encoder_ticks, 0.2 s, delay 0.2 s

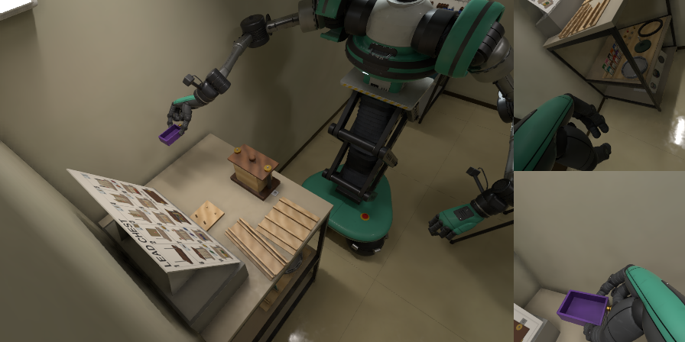R joints 71 57 -69 86 -154 73 -44, 660 -413 1042, 69 9 -72, 8 -100 -4, 24, tips 16 20 124, 16 73 126, 6 45 63, -11 43 56, -22 42 51. L joints -32 36 27 107 75 -61 -57, 306 409 791, 0 0 -100, -80 60 0, 13, tips 15 -33 124, 24 -61 125, 7 -61 125, -10 -40 66, -21 -39 60. Torso joints 316. Base. Camera 963 317 1672, -41 -48 -78, -67 74 -9
2851,2691,1264,3025,300,2882,1548,24,16,20,124,16,73,126,6,45,63,-11,43,56,-22,42,51,1681,2461,2358,3265,2898,1350,1400,13,15,-33,124,24,-61,125,7,-61,125,-10,-40,66,-21,-39,60,316,0,0,2048

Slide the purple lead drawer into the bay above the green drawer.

2816,2716,1254,3180,267,2986,1648,9,18,44,118,18,50,119,6,45,63,-10,42,56,-22,42,51,1681,2461,2358,3264,2898,1350,1400,13,15,-33,124,24,-61,125,7,-61,125,-10,-40,66,-21,-39,60,316,0,0,2048
